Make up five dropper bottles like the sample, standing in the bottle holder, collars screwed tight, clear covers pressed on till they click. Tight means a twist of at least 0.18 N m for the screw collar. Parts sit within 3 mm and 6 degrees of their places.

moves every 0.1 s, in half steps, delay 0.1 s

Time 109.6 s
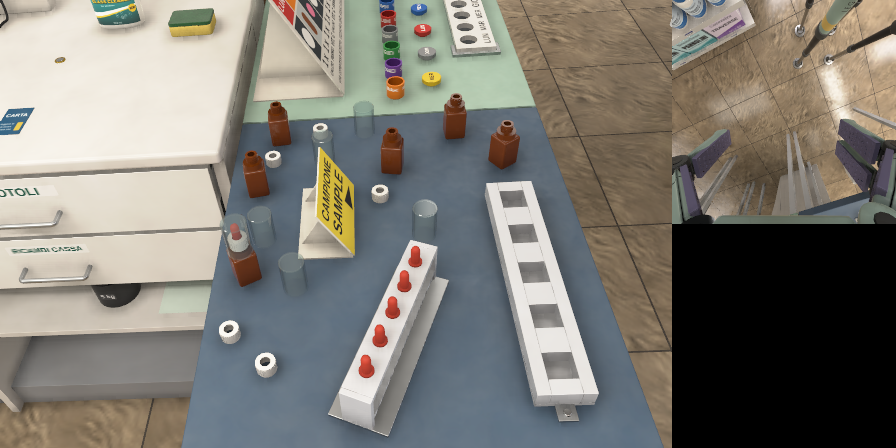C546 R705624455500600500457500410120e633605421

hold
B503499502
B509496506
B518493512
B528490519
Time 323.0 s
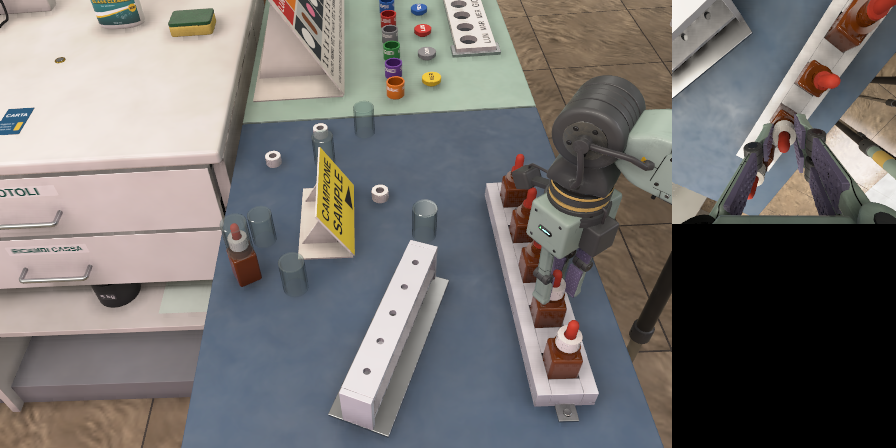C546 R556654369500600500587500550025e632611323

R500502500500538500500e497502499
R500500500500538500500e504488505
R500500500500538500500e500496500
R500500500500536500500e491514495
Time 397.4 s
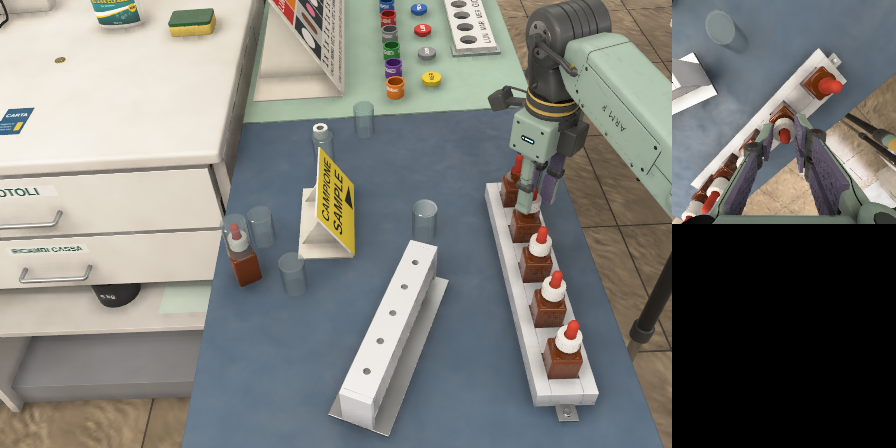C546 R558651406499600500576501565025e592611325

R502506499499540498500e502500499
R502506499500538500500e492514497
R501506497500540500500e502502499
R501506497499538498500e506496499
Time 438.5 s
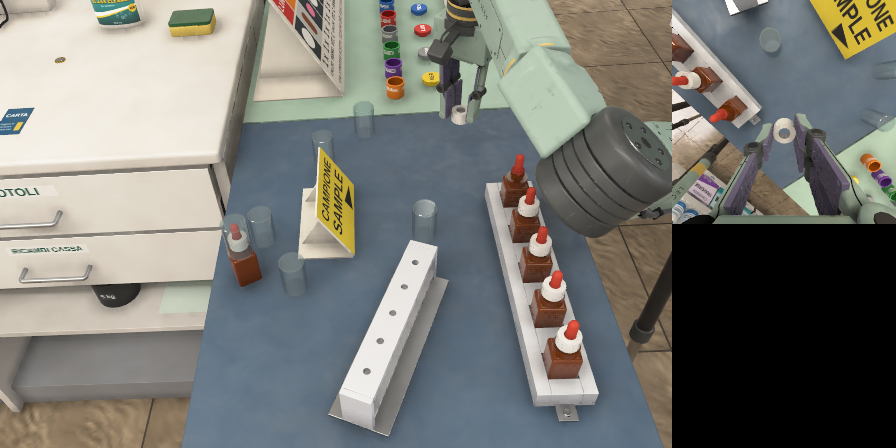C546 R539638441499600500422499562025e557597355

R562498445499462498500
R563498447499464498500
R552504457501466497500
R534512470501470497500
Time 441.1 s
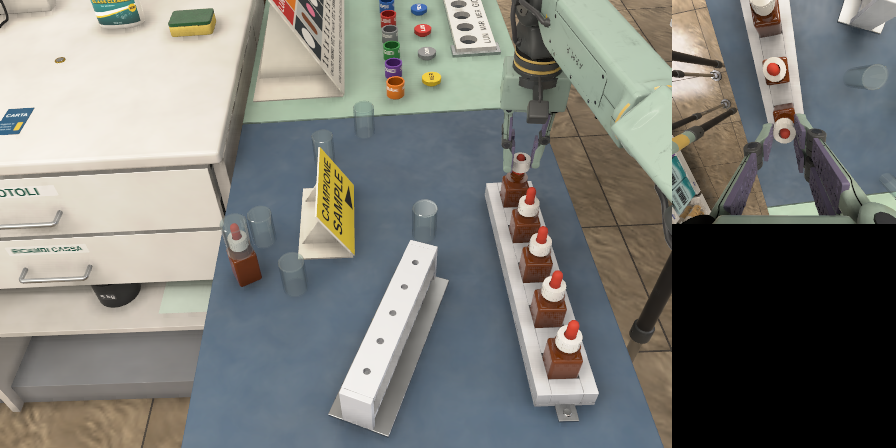C546 R558648425500600500402500519025e578597337

R499506503
R501508502
R500508500
R500510500
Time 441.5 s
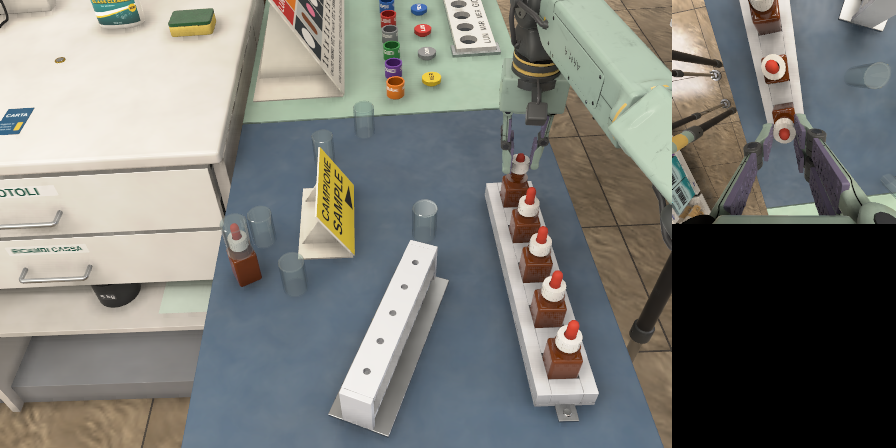C546 R558649426500600500402500519025e578597338

R500508500
R500506500
hold
hold
R500504500500516500500
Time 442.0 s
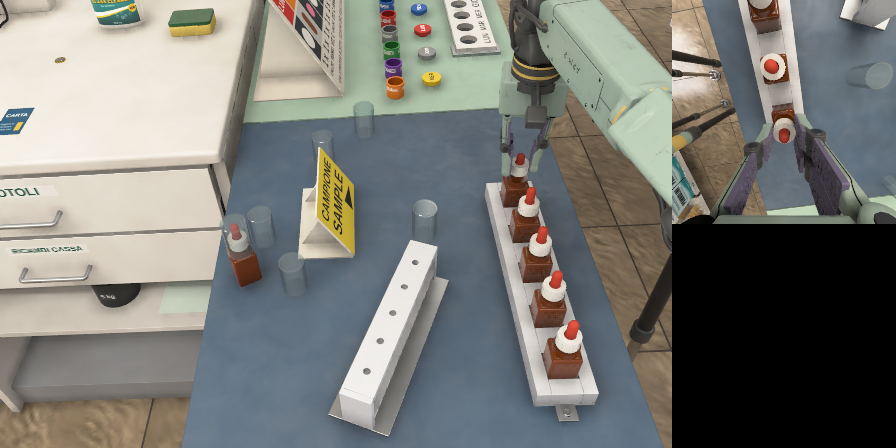C546 R558650426500600500402500519025e577597338

R500504500500532500500e477528498
R500504500500538500500e473534500
R502504499500540500500
R502504499500540500500
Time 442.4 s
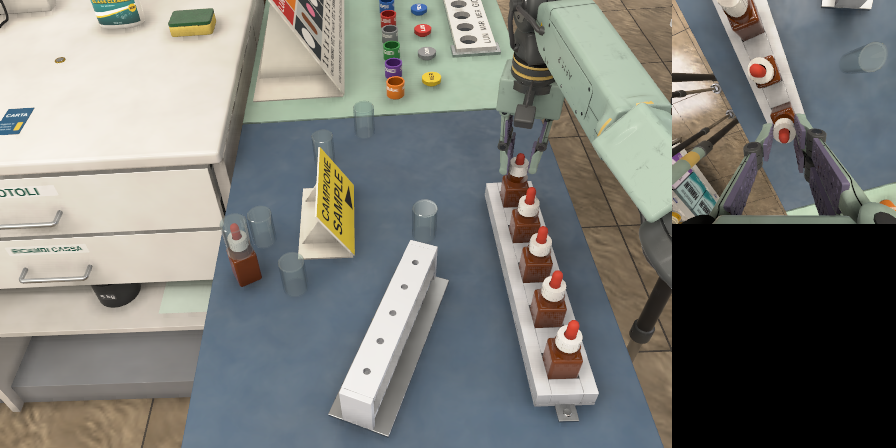C546 R558650426500600500408500540025e574601337

R502504499500540500500
R502504499499538498500
R502506499499538498500
R502504499500540500500
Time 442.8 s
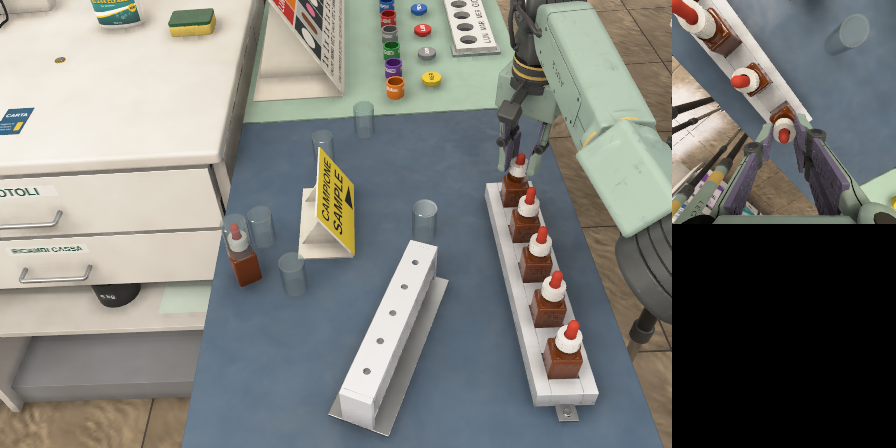C546 R558650426500600500421500562025e570607337

R502504499500542500500
R503506501499540498500e492506502
R503506501499540498500e498498501
R502506499500540500500e500500500
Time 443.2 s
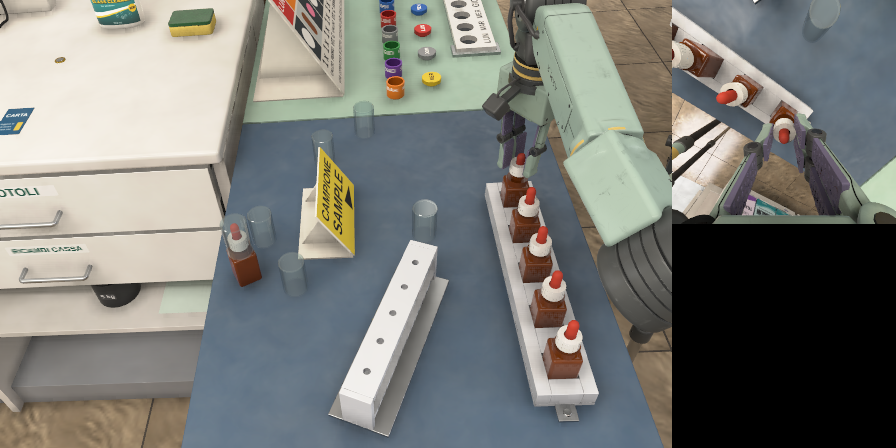C546 R558650426500600500443500582025e567610338

R502506499500540500500e508494498
R502506499499538498500e502500499
R502506499499540498500e494514501
R502506499499540498500e502502499
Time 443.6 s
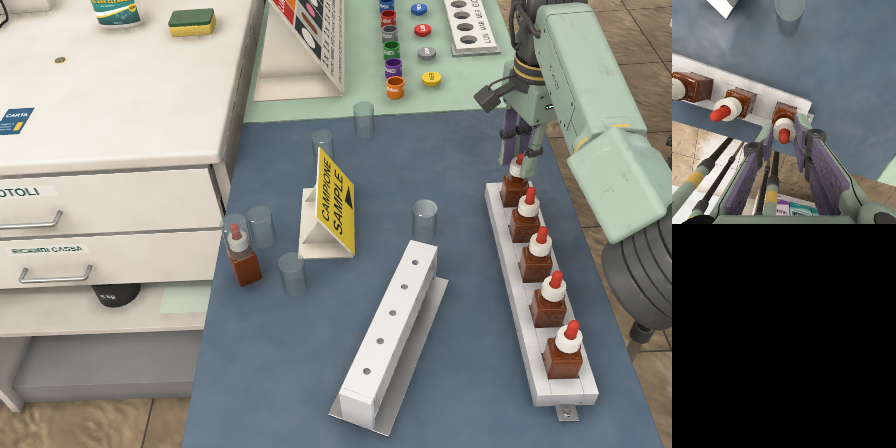C546 R558650425500600500473500596025e567610338

R502504499499540498500e505496497
R502504499500540500500e495510498
R501504497500540500500e497506499
R499506498499540498500e505494497
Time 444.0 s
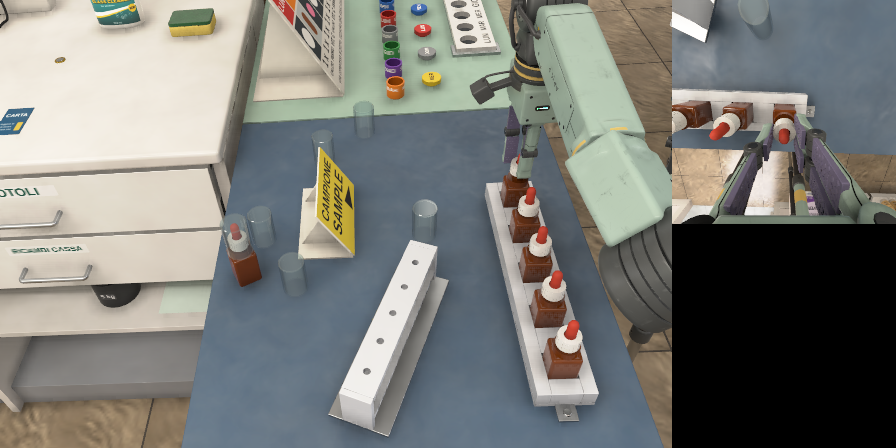C546 R558650425500600500502500600025e567611338

R500506500499538498500e497504499
R500506500500540500500e494510501
R500506500500540500500e504496498
R502506499499540498500e502500499
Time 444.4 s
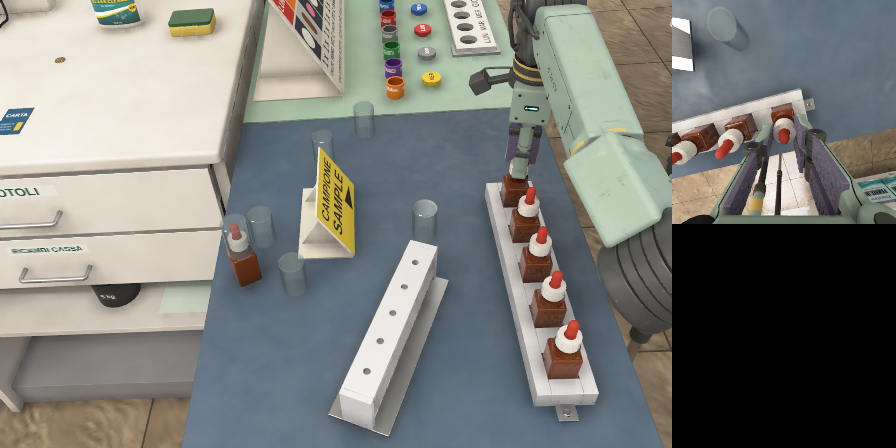C546 R558651425500600500531500595025e567611338

R501506497499540498500e494512501
R499506498500540500500e502502499
R500506500500540500500e504496498
R502504499500540500500
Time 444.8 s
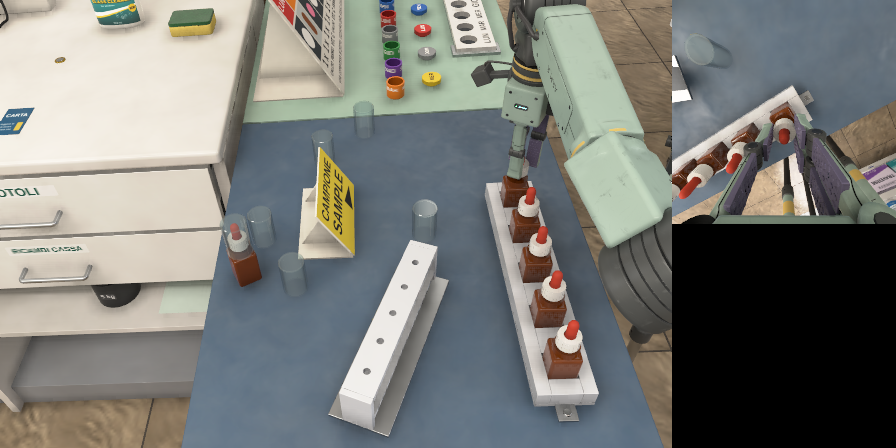C546 R558651425500600500558500582025e567611338

R500504500499538498500e496504502
R500504500499538498500e506492499
R502504499500540500500e498502501
R502504499500540500500e494510501
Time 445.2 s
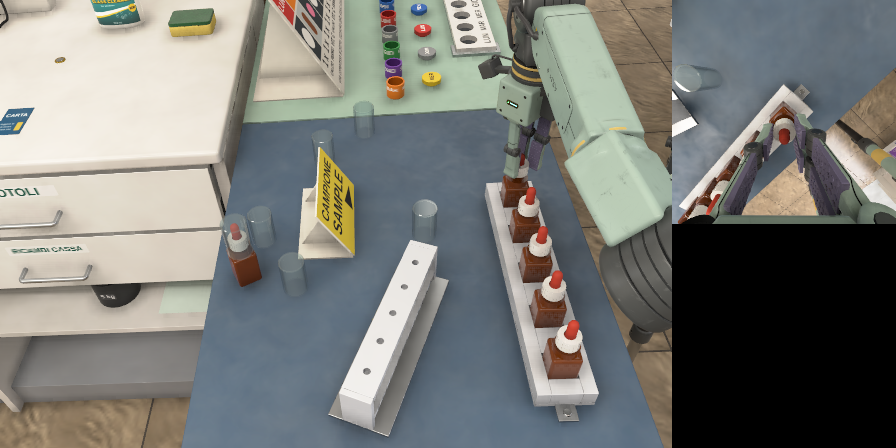C546 R558651425500600500579500562025e567610338

R500504500500540500500e504496500
R500504500499540498500e502498499
R502504499499540498500e492510502
R502506499500540500500e502500499
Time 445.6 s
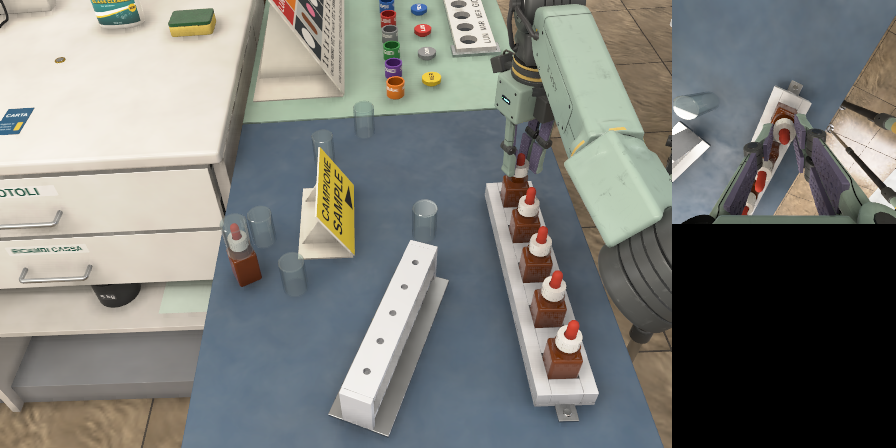C546 R558651425500600500593500536025e567611338

R502506499500540500500e505496497
R502506499500538500500
R502506499499538498500e494508501
R502506499499524498500e500498500
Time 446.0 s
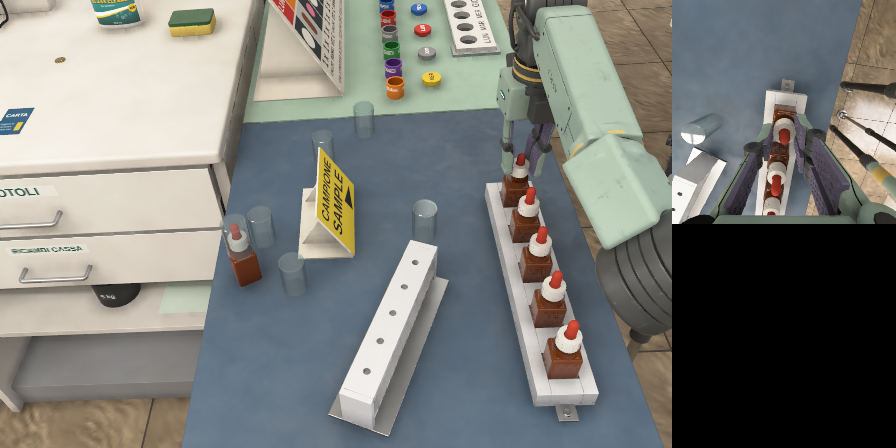C546 R558651425499600500600501508025e566611338

Re503498501
hold
hold
R502506499499516498500e500502500
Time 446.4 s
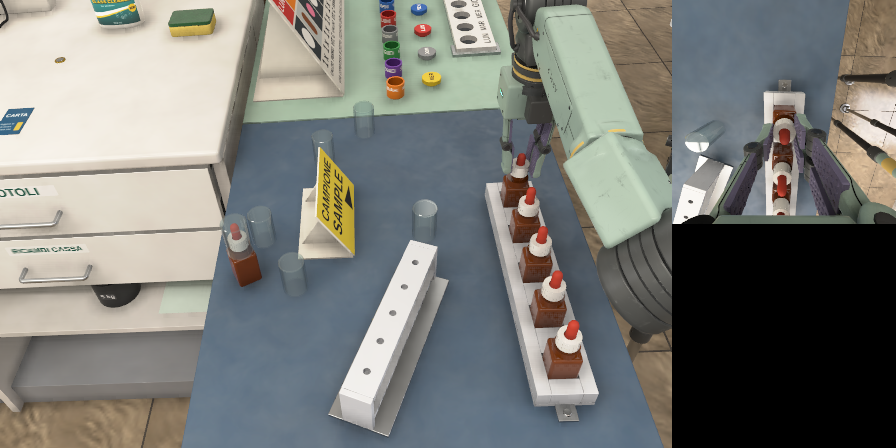C546 R558651425499600500600501501025e567611338

R502506499500532500500e508494498
R502506499500540500500e502500499
R502506499499540498500e492512502
R500506500499540498500e500500500
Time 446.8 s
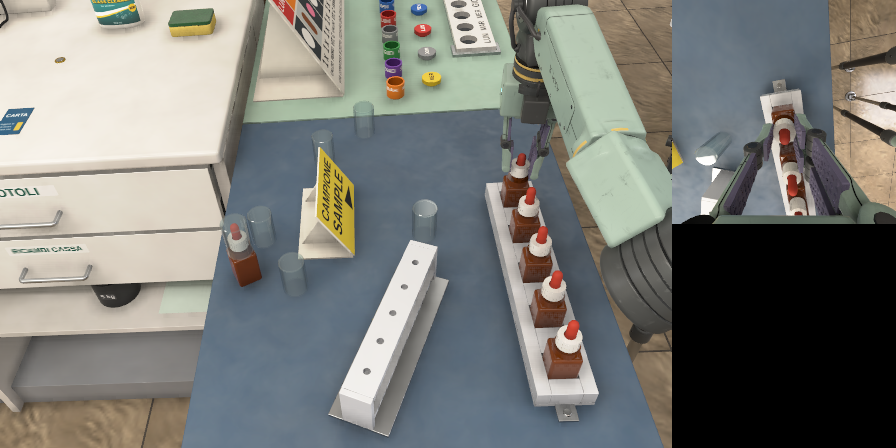C546 R558651425499600500598501478025e567610338

R499504498499540498500e504496498
R499504498500540500500e496508500
R499504498500538500500e497506499
R500504500500540500500e506494499
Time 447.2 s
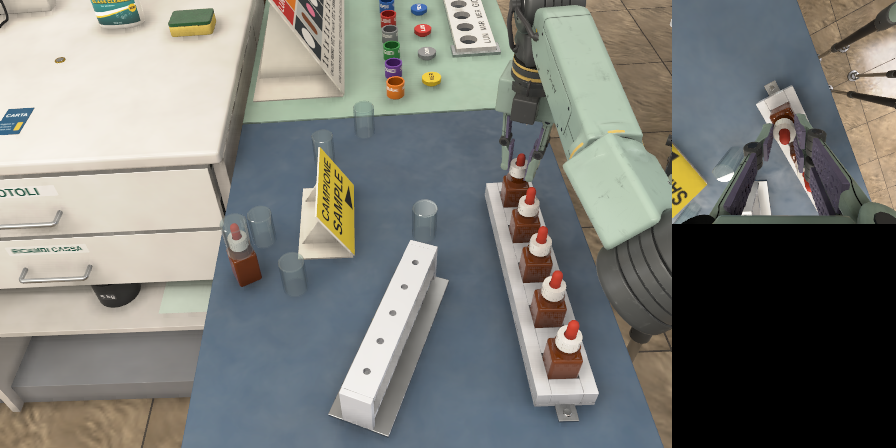C546 R558651425499600500587501451025e567611338

R500506500500540500500e498504501
R500504500500538500500e494510501
R500504500500540500500e504496500
R500504500500540500500e502498499
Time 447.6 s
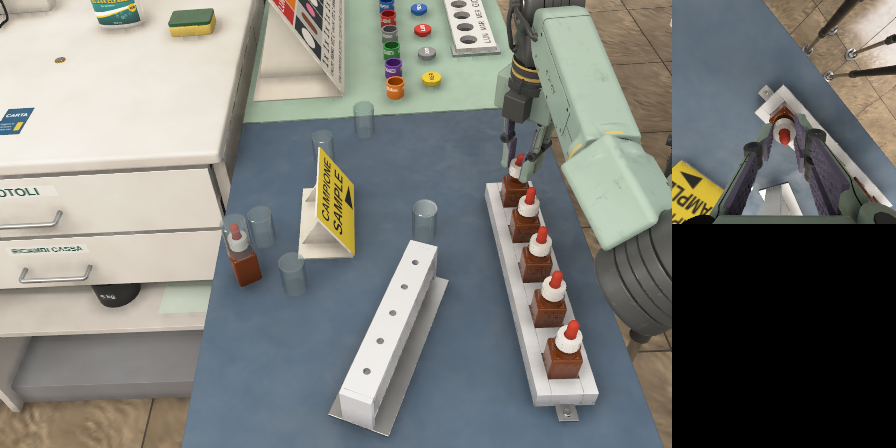C546 R557651425500600500569501428025e566611338

R502504499500540500500e494510501
R500504500500540500500e502500499
R500504500500540500500e506496499
R502504499500540500500e496510500
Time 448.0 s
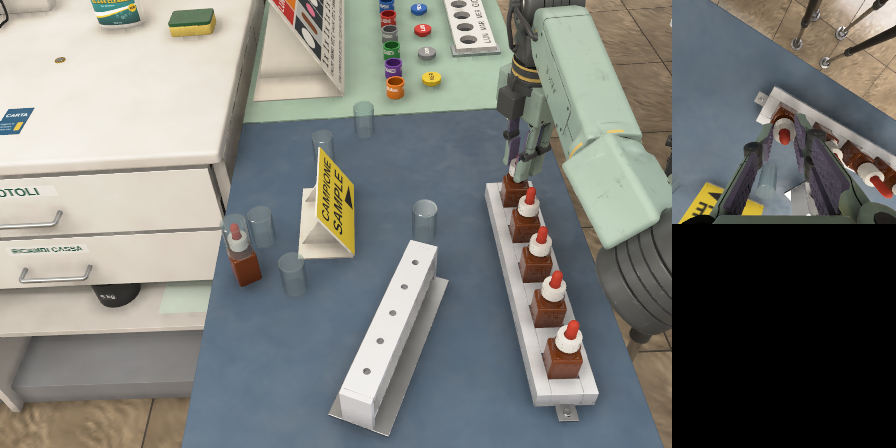C546 R557651425500600500548501412025e567611338

R502504499500540500500e497506499
R502506499500538500500e505494497
R502504499500538500500e500502500
R500506500500540500500e496508500
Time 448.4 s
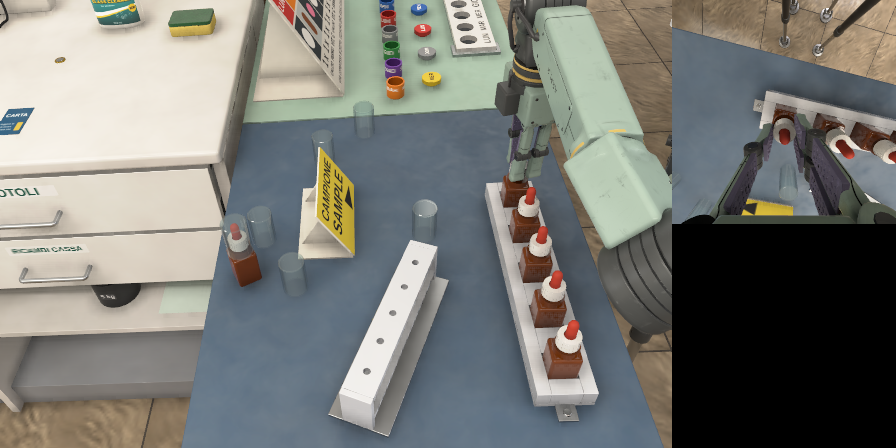C546 R558651425499600501518501402025e567611338

R499506498499540498500e504496500
R500506500499540498500e502500499
R502506499500540500500e492512502
R502506499500540500500e502500499
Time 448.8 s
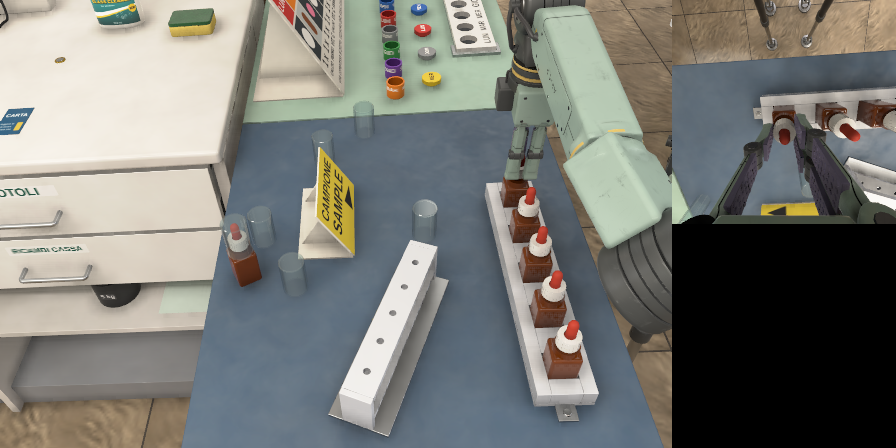C546 R558651425500600500488500401025e567611338

R502506499500538500500e505496497
R502506499500540500500e494510501
R500506500500540500500e496506502
R500506500499540498500e504494500
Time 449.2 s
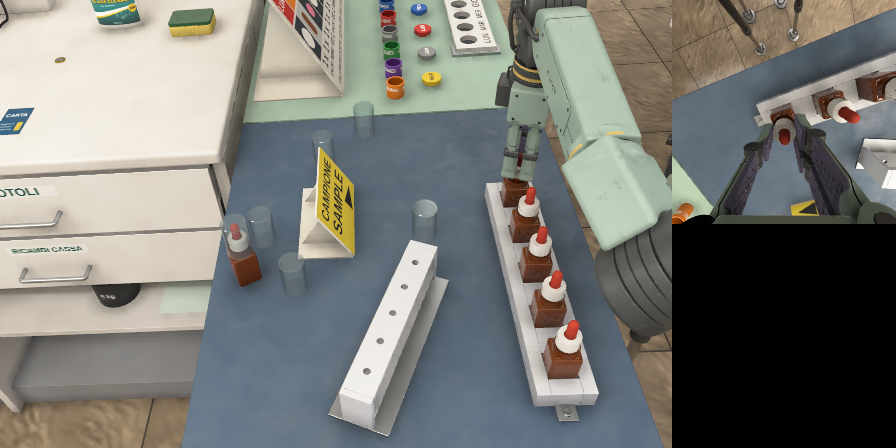C546 R558651425499600501460500408025e566612338

R500506500499540498500e498504501
R500506500500540500500e496510500
R502506499500540500500e505498497
R502506499500540500500e502500499
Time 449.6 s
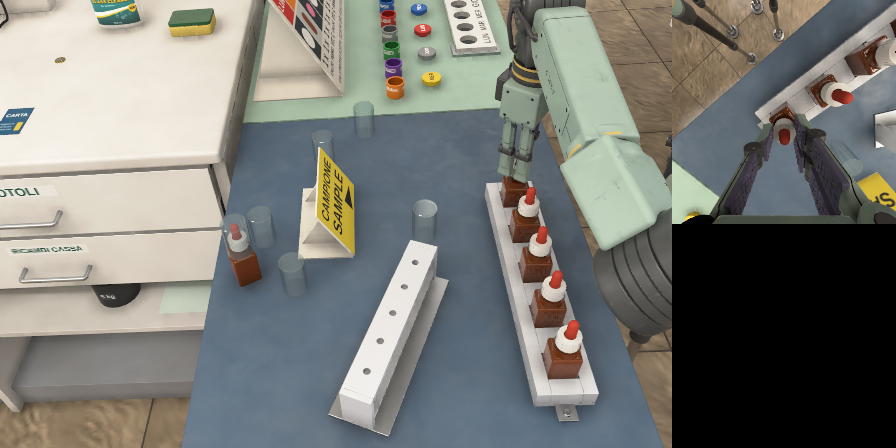C546 R558651425500600501438500422025e566612338

R502506499500540500500e489516501
R500506500499538498500e482526504
R501506502499538498500e479528508
R501506502500540500500e479530508
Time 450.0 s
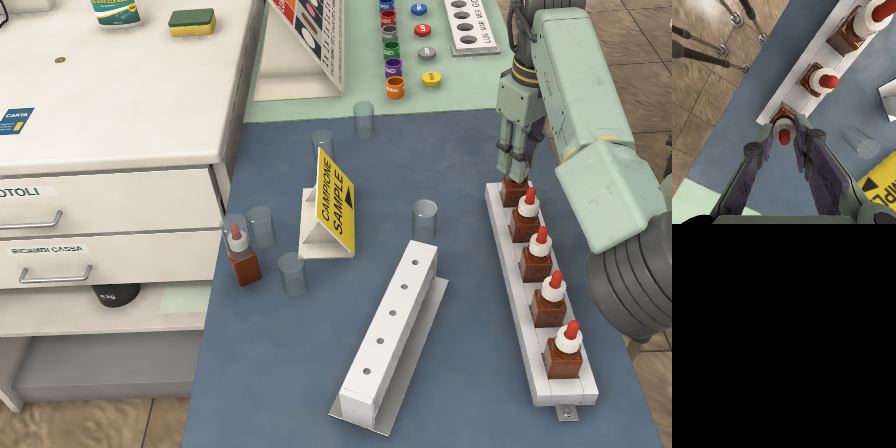C546 R558651425500600500416500446025e565614338

R502506499500538500500e482526504
R502506499499524498500
hold
hold
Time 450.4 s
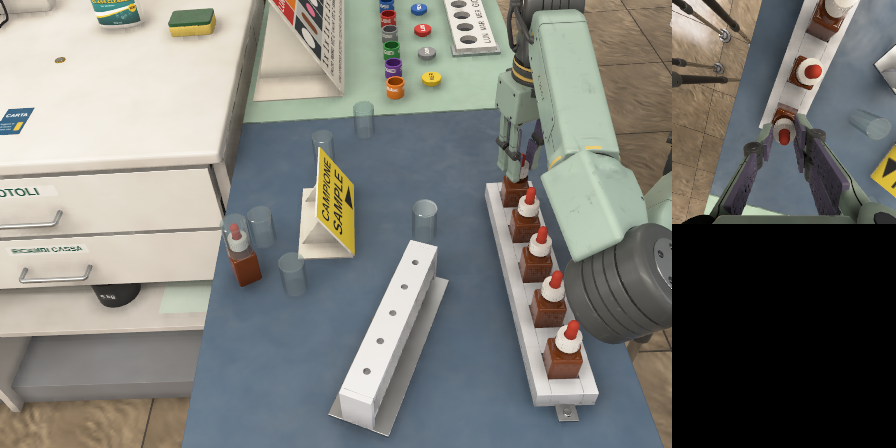C546 R558651425500600500406500466025e561618340

R500504500500500500513
hold
hold
hold
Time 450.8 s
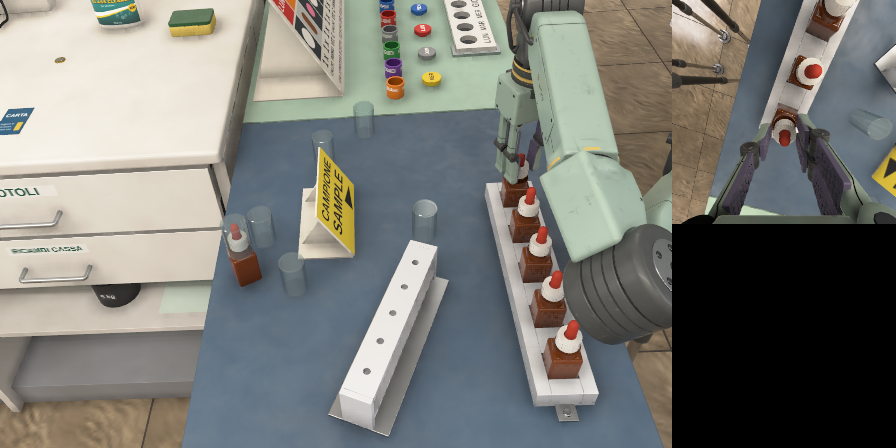C546 R558652425500600500406500466035e561618340

hold
R500502500
R500504500502496499500
R500504500502476499500
R502502499500452500500
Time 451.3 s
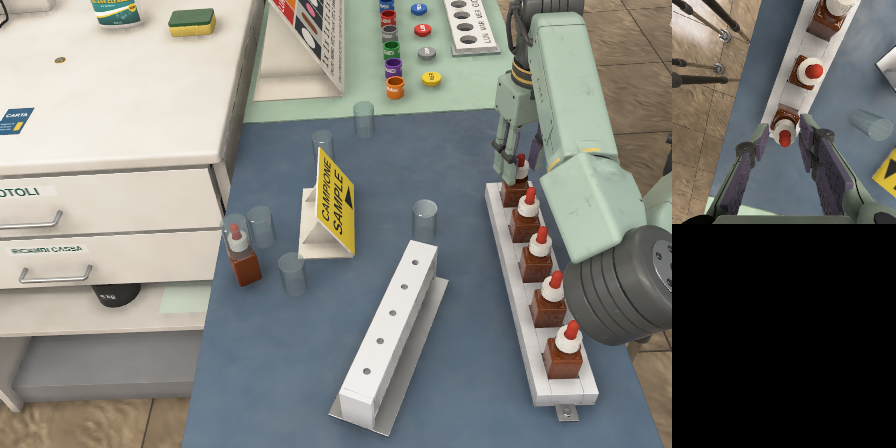C546 R558652425500600501406500465038e561619339

R502500499498428501500e537450489
R500500500500410500500e548436490
R499500498500402500500e554434491
R499500498500400500500e548442494
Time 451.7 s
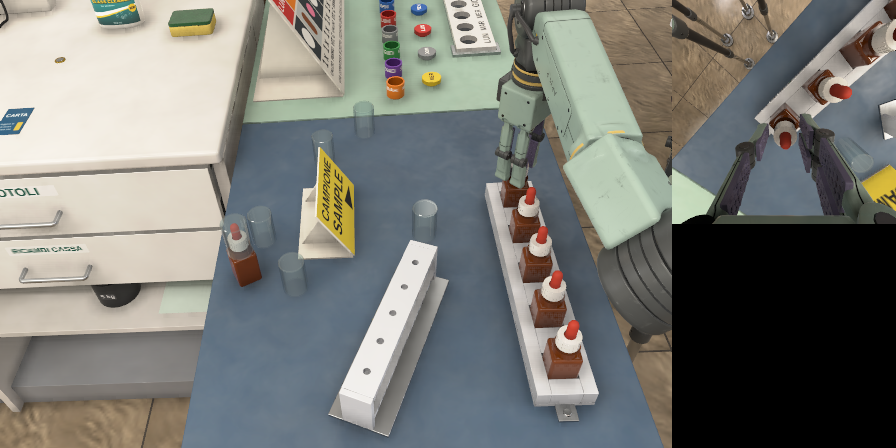C546 R558653425500600500435500424038e568609337

R500500500502400499500e528470498
R500498500502398499500e508494498
R500500500500400500500e495508498
R500500500500398500500e493508499
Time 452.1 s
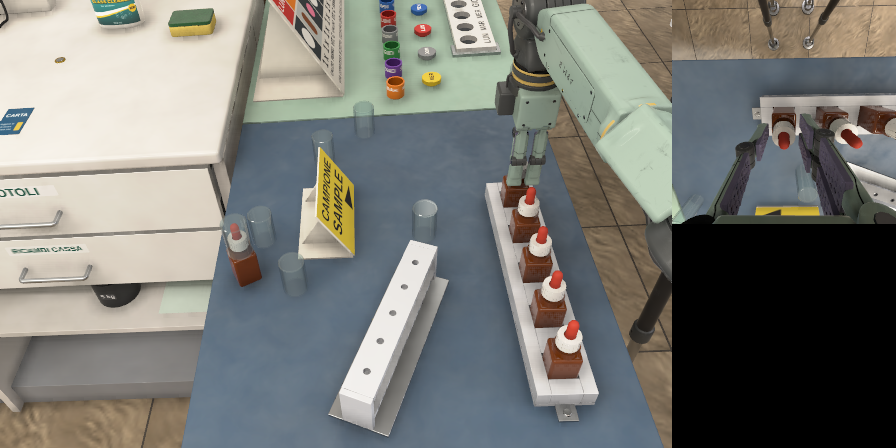C546 R558652425500600500506500400038e575601337

R500500500500402500500e502496499
R500500500500400500500e505492502
R501500502500400500500e501498502
R501500502500402500500e494508501
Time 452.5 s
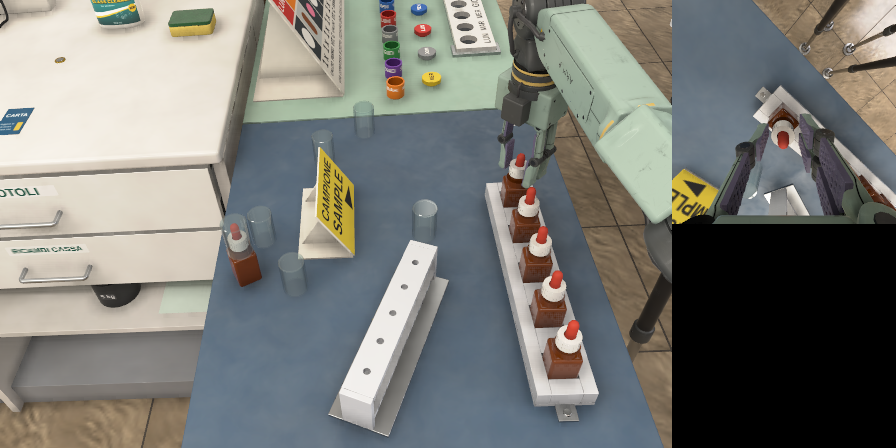C546 R558652425500600500574500432038e575601337

R500500500500398500500e494506501
R500500500500398500500e502496499
R500500500500398500500e500500500
R500500500500398500500e498504501
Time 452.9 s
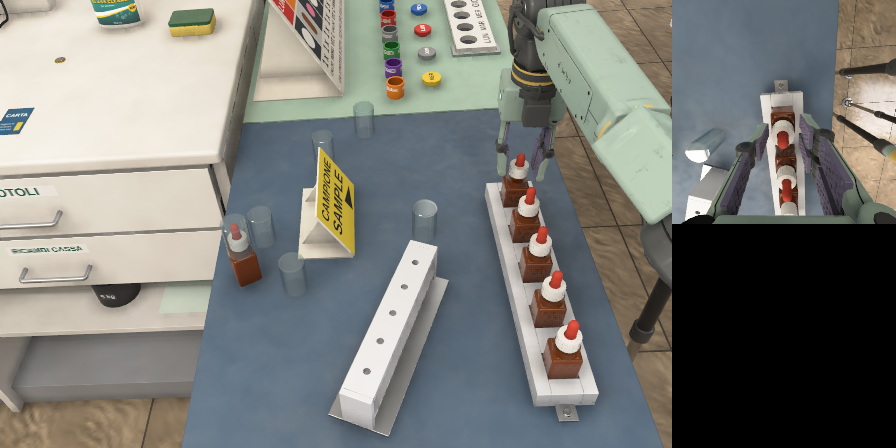C546 R558652425500600500600500501038e574601337

R500500500500402500500e497504499
R502500499500400500500e500500500
R500502500500400500500e504494500
R499502498500398500500e507492501
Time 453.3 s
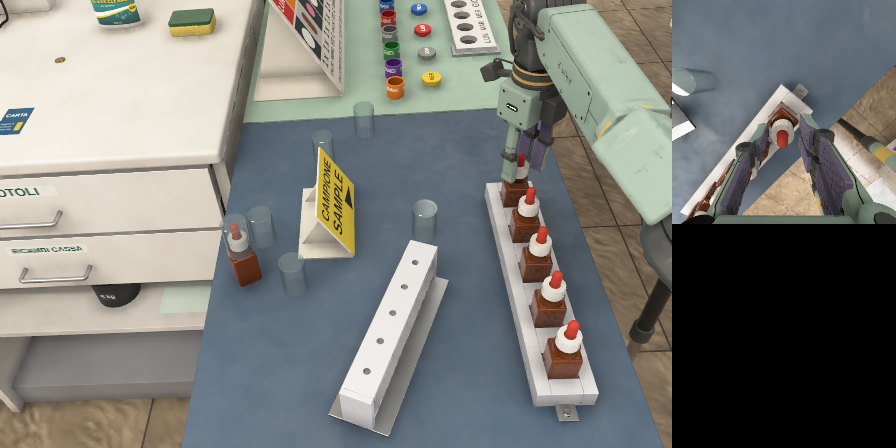C546 R558652425500600500572500569038e574602337

R499500498500402500500e500500500
R500500500500400500500e494510501
R501500502500398500500e494506501
R501498502500400500500e503496501
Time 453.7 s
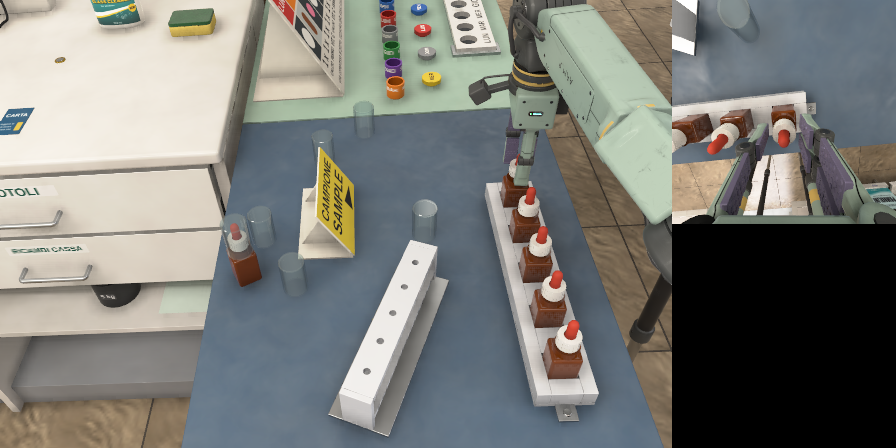C546 R558653425500600500503500600038e574602337

R500498500500400500500e507490501
R499500498500400500500e502498499
R500500500500398500500e500500500
R500502500500404500500e510488502
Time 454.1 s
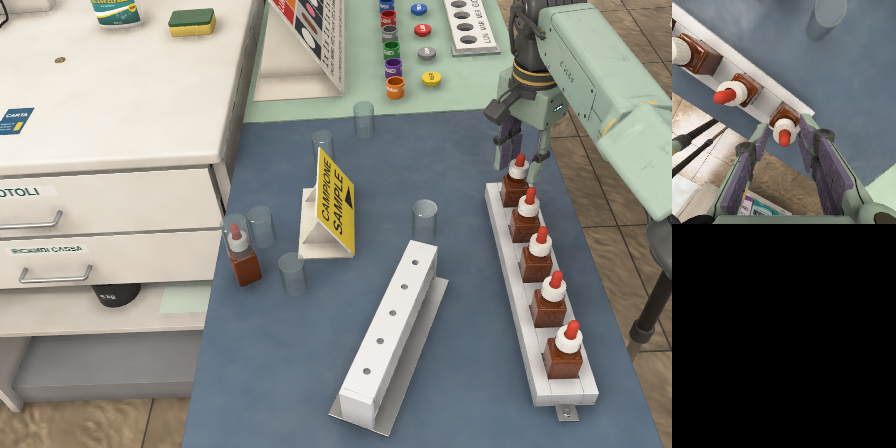C546 R558652425500600500434500575038e575601337

R500500500500418500500e523472502
R500500500500440500500
R500500500500468500500
hold
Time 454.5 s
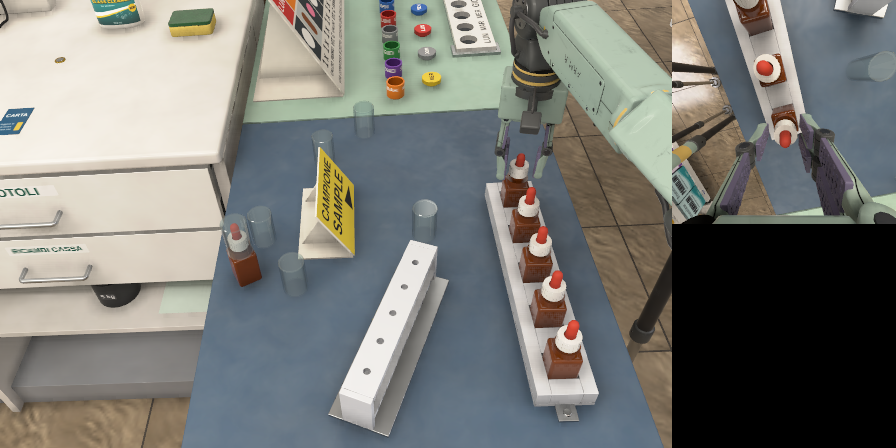C546 R558652425500600500403500524038e579596338

R500500500502498499500
R500500500502500499485
hold
hold
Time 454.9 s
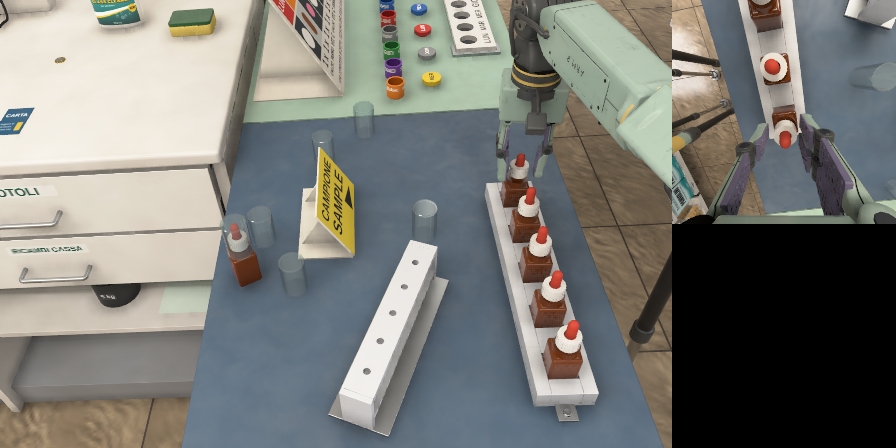C546 R558653425500600501402500519038e580595337

hold
hold
R500500500500500500497
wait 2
R500500500500516500500
